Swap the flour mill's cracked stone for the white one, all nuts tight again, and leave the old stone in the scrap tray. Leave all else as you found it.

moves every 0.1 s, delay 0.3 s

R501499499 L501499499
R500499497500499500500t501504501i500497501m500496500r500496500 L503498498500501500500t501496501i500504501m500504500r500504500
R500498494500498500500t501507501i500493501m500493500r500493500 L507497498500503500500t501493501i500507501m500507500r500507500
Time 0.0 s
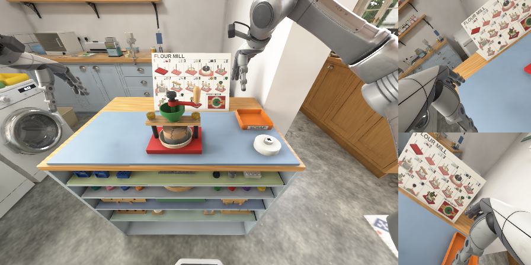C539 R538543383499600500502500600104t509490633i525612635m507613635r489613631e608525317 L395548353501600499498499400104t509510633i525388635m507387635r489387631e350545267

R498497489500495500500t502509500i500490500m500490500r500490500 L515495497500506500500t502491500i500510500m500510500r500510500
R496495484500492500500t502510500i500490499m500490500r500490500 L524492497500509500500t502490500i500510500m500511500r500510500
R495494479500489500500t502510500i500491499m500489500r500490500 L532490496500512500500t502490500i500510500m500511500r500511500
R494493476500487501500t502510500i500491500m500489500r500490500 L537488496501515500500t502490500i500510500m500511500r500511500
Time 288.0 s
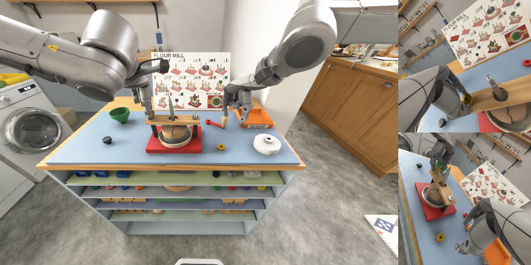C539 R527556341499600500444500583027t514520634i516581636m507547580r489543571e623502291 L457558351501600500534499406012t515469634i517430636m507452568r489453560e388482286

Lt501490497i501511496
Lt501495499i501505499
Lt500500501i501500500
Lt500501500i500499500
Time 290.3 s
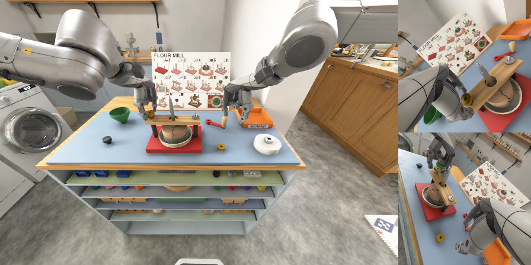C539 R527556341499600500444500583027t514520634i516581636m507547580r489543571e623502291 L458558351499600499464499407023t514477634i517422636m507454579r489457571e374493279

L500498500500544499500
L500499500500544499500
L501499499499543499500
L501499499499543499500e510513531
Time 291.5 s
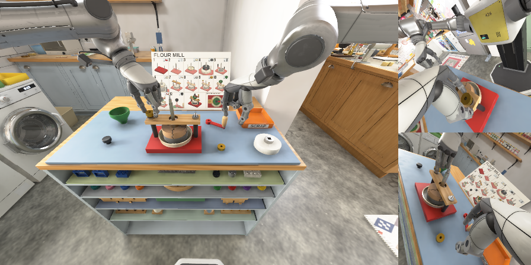C539 R527556341499600500444500583027t514520634i516581636m507547580r489543571e623501291 L458558350500600501418499558023t514476634i517422636m507454579r489457571e382508303

hold
hold
Lt500499500i499501500
Lt501496500i500505500
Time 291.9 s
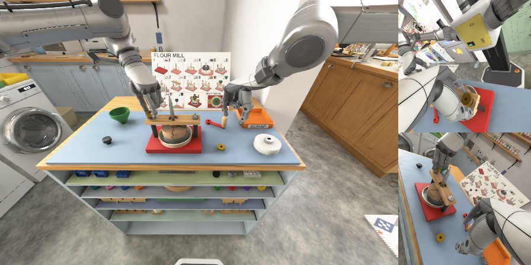C539 R527556341499600500444500583027t514520634i516581636m507547580r489543571e623501291 L458558350499600500426499567023t514476634i517422636m507454579r489457571e385508306

Lt501495500i500506500
Lt501495500i500507500
Lt501496500i500507500
Lt501496500i500502499
Lt500498499i500505498
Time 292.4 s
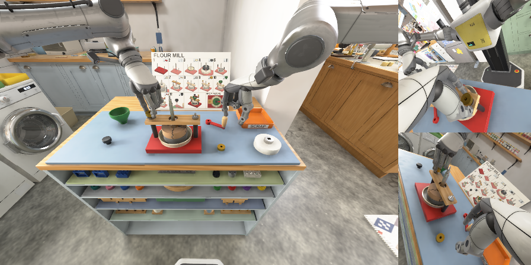C539 R527556341499600500444500583027t514520634i516581636m507547580r489543571e623502291 L458558350499600500426499567016t515472634i517427636m507454579r489457571e385508306

Lt500494498i501509497m500499499r500500498
Lt501490497i502514497m500500496r500500497
Lt501489498r500500497
Lt501490498m500500497r500500497
Lt500489498m500500497r500500497
Lt500489497m500500497r500500497
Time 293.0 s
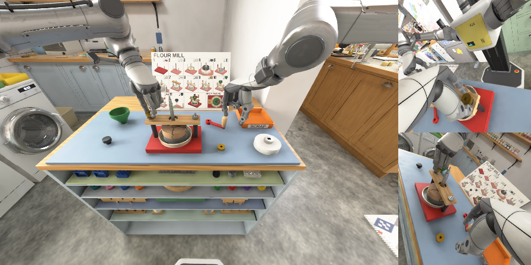C539 R527556341499600500444500583027t514520634i516581636m507547580r489543571e623502291 L458558350499600500426499567013t515470634i517429636m507453576r489456568e385508306

Lt500489497m500500497r500500497
L500499499500497500500t500490497m500500497r500499497
L500499499500491500500t500490497m500500497r500499497
L500499499500480500500t500490497m500500497
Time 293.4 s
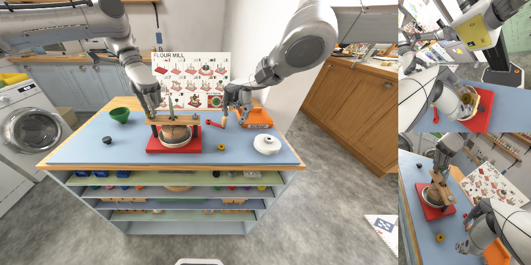C539 R527556341499600500444500583027t514520634i516581636m507547580r489543571e623502291 L458558350499600500426499567013t515470634i517429636m507453573r489456565e385508306

L499499499500468500500t500489498m500499497r500499498e482493477
L499498499501460500500t501489498
L499498498501456500500t501489498r500499499
L499498498501456499500t501489497m500499499r499499499e481488466
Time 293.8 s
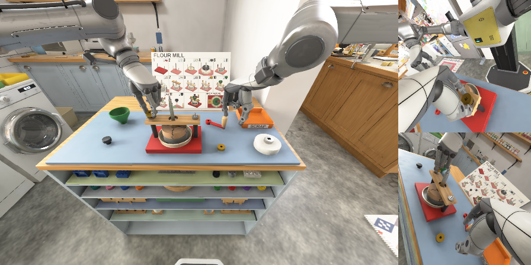C539 R527556341499600500444500583027t514520634i516581636m507547580r489543571e623502291 L458558350499600499411499545013t515470634i517430636m507453569r489455562e380506300

L499498499501456499500t501489497
L499498499501456499500t501490497
L499498499501456500500t501490497e494483473
L499498499501456500500t501490498
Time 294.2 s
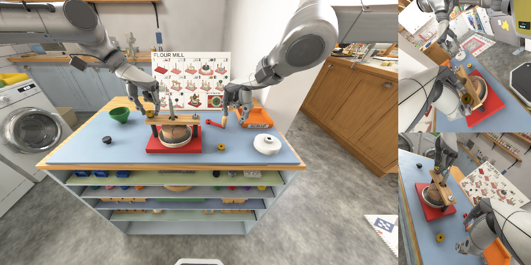C539 R527556341499600500444500583027t514520634i516581636m507547580r489543571e623501291 L458558351499600499401499485013t515470634i517430636m507451567r489454560e373501287

L500498498501457500500t501490498
L500498498502457500500
L500498498502456500500
L500498498501456500500e516483506
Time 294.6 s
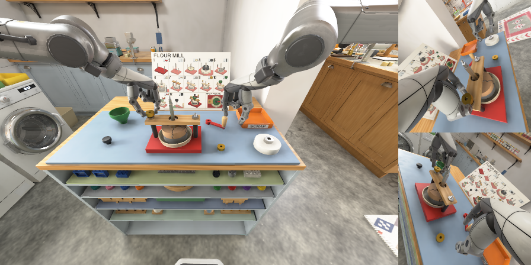C539 R527556341499600500444500583027t514520634i516581636m507547580r489543571e623502291 L458558351499600498428498431013t515469634i517430636m507451567r488454560e371495278

L500498498501456500500
L501498498501456501500
L501498499501457501500e538474517
L501498499501464501500
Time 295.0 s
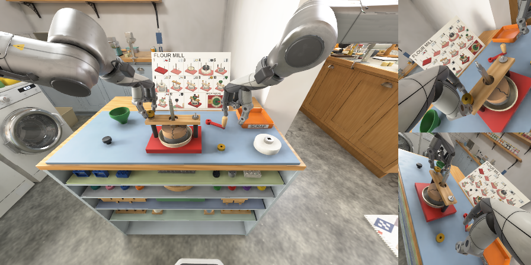C539 R527556341499600500444500583027t514520634i516581636m507547580r489543571e623502291 L458558351501600498482499402013t515469634i517429636m507451567r488454560e377489279

L501498499500474501500
L500498499500486501500
L500498499500494501500
hold
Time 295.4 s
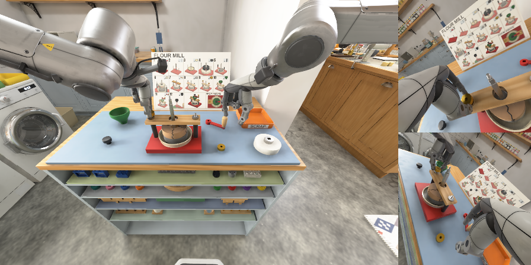C539 R527556341499600500444500583027t514520634i516581636m507547580r489543571e623502291 L458558351501600499532499405013t515470634i517430636m507451567r488454560e389481284

hold
hold
hold
hold
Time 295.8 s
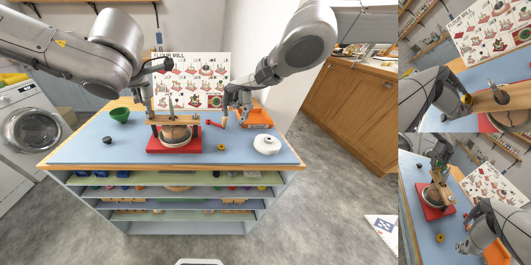C539 R527556341499600500444500583027t514520634i516581636m507547580r489543571e623502291 L458558351500600499537499407013t515470634i517430636m507451567r488454560e391479285

L500497499
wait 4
L501496499
L501494499
L500499499
hold
hold
hold
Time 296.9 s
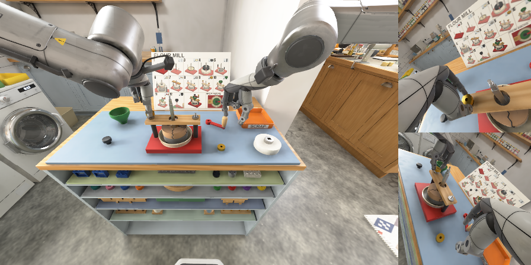C539 R527556341499600500444500583027t514520634i516581636m507547580r489543571e623502291 L458557351501600499537499407013t515470634i517430636m507451567r488454560e391479285

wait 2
Lt501491497i501509497
Lt500496499i500504499
Lt500501500i500499500
hold
Lt500501500i500499500
Li500499500
Lt499502500i500498500
Lt499505500i500494500m500501503r500501502
Lt499505500m500502507r500501506
Lt500503500m500502508r500501507
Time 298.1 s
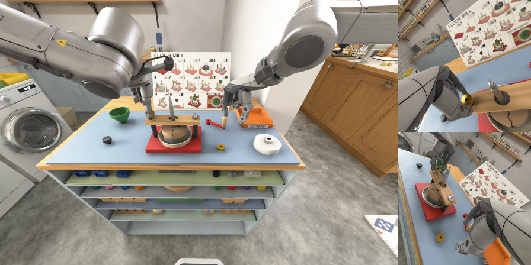C539 R527556341499600500444500583027t514520634i516581636m507547580r489543571e623502291 L458557351500600499537499407016t515472634i517428636m507451567r488454560e391479285

Lm500501508r501501506
Lm500500506r501501505
hold
L500499499500505500500r500501503
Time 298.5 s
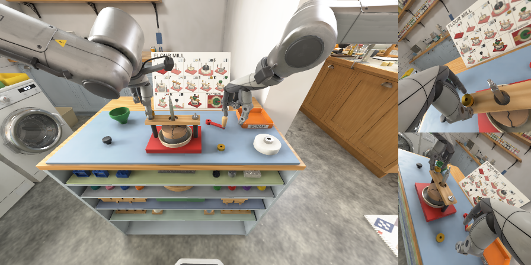C539 R527556341499600500444500583027t514520634i516581636m507547580r489543571e623502291 L458557351500600499537499407023t514477634i517422636m507453575r489455566e391479285

L500499498500511500500
L500500498500523500500
L499500499500535499500m500500501
L499500499500542499500e466524486
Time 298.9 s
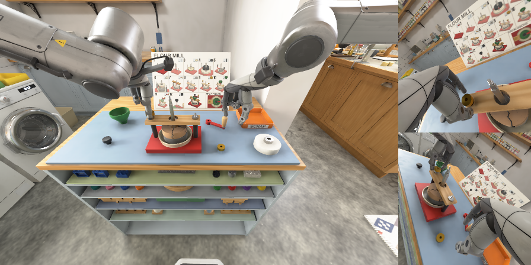C539 R527556341499600500444500583027t514520634i516581636m507547580r489543571e623502291 L458557351500600499532499405023t514477634i517422636m507453579r489457571e389481284

L499500499500543499500
L500499499500544499500
L500499499500544499500
L500499499501544499500
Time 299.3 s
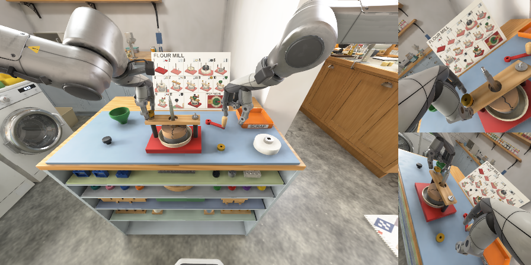C539 R527556341499600500444500583027t514520634i516581636m507547580r489543571e623502291 L458558351500600499484499401023t514477634i517422636m507453580r489457571e377489279

L500499499500543499500
L500499500500543499500e500511513
L501499499499544499500
L501499499499544499500
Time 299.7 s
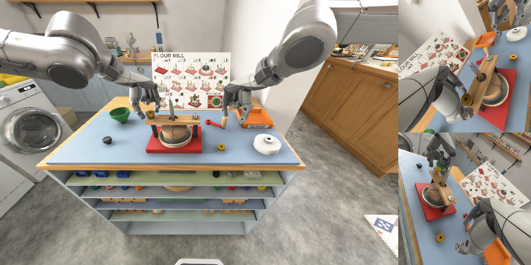C539 R527556341499600500444500583027t514520634i516581636m507547580r489543571e623502291 L458558350499600500429499429023t514477634i517422636m507453580r489457571e371496278

L501499499499544499500
L501500499499544500500e516514535
L501500498499544500500
L501499498499544500500e524511538
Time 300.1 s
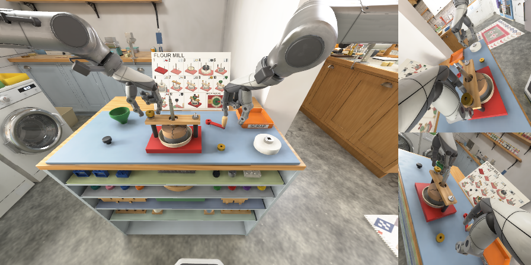C539 R527556341499600500444500583027t514520634i516581636m507547580r489543571e623502291 L458558351499600500401499483023t514477634i517422636m507453580r489457571e373502288

L501499499499543500500
L502500499499535500500
L502500499499524501500e520505521
L500499498499512501500
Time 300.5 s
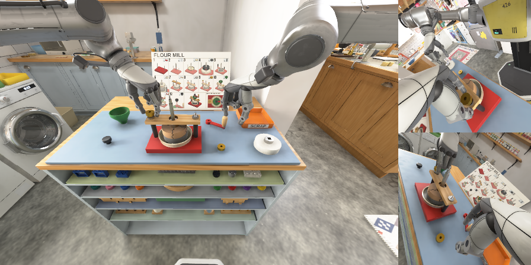C539 R527556341499600500444500583027t514520634i516581636m507547580r489543571e623501291 L457558350500600501410499544023t514477634i517422636m507453580r489457571e381507301

L500499498
hold
hold
L500499499
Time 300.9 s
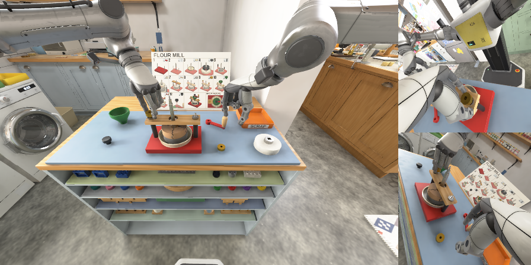C539 R527556341499600500444500583027t514520634i516581636m507547580r489543571e623501291 L457558350500600500427500568023t514477634i517422636m507453580r489457571e385507305

hold
Lt500497500i499504500
Lt501495500i500506500
Li500506500
Lt501496500i500507499
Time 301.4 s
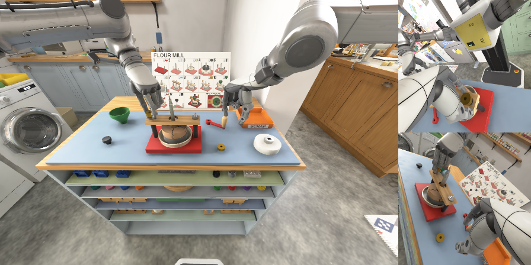C539 R527556341499600500444500583027t514520634i516581636m507547580r489543571e623502291 L458558350499600500427500568022t514476634i517423636m507453580r489457571e385508306

Lt501496500i500507499
Li500501499
Lt500498499i500504499
Lt500494498i501508498m500500498r500500498
Lt500491498i501512498m500500496r500500497
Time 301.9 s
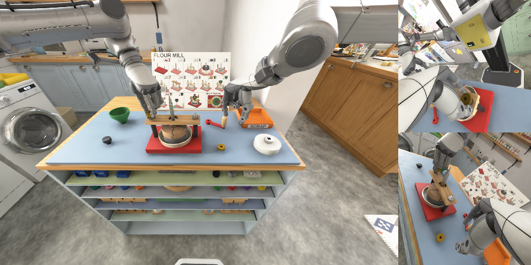C539 R527556341499600500444500583027t514520634i516581636m507547580r489543571e623502291 L458558350499600500427500568014t515471634i516428635m507453580r489457571e385508306

Lt500492498r500500497
Lt500492498m500500496r500500497
L500499499500498500500t500492498m500500497r500500497
L500499499500493500500t500492498i502510497m500500497r500500497
L499499499500484500500t500492498m500500497r500500497
L499499499500471500500t500491498m500500497r500499497e484494481
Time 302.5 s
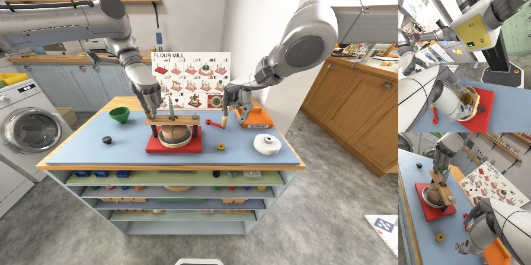C539 R527556341499600500444500583027t514520634i516581636m507547580r489543571e623502291 L458558350499600500426500567013t515471634i516430636m507453575r489457567e385508306

L499498499501461500500t500489498i501511497m500500497r500499497
L499498499501457500500t500490498m500500497r500499497
L499498499501457500500t500490498m500499497r500499498e481488467
L499498499501456499500t500490498
